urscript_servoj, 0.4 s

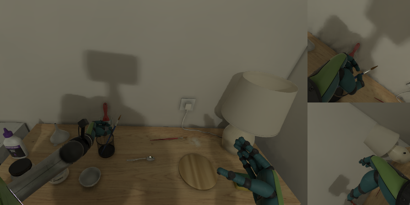R joints 9 26 -2 116 102 -40 33, 499 -122 350, -2 98 17, 99 0 14, 96, tips 15 -12 123, 21 106 124, 4 106 125, -13 107 122, -28 104 102. L joints -25 13 6 133 -31 -50 126, 440 360 148, 93 -14 -35, -13 -99 6, 4, tips 18 -32 106, 19 -56 108, 7 -45 62, -10 -43 56, -22 -42 51. Camera 162 -132 662, 63 55 -55, 69 -72 8
servoj([0.1533, 0.4521, -0.0384, 2.0291, 1.7847, -0.6919, 0.5750]) # right
rq_move(0) # right
set_thumb([0.015, -0.012, 0.123]) # right
set_index([0.021, 0.106, 0.124]) # right
set_middle([0.004, 0.106, 0.125]) # right
set_ring([-0.013, 0.107, 0.122]) # right
set_little([-0.028, 0.104, 0.102]) # right
servoj([-0.4440, 0.2188, 0.1080, 2.3291, -0.5329, -0.8719, 2.1911]) # left
rq_move(245) # left
set_thumb([0.018, -0.032, 0.106]) # left
set_index([0.019, -0.056, 0.108]) # left
set_middle([0.007, -0.045, 0.062]) # left
set_ring([-0.010, -0.043, 0.056]) # left
set_little([-0.022, -0.042, 0.051]) # left

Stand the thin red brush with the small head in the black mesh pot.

servoj([0.1540, 0.4519, -0.0390, 2.0283, 1.7842, -0.6918, 0.5751]) # right
servoj([-0.5720, 0.2369, 0.1644, 2.4451, -0.4961, -0.8713, 2.2020]) # left
rq_move(216) # left
set_thumb([0.017, -0.026, 0.106]) # left
set_index([0.017, -0.067, 0.108]) # left
set_middle([0.007, -0.044, 0.072]) # left
set_ring([-0.010, -0.041, 0.062]) # left
set_little([-0.021, -0.039, 0.056]) # left
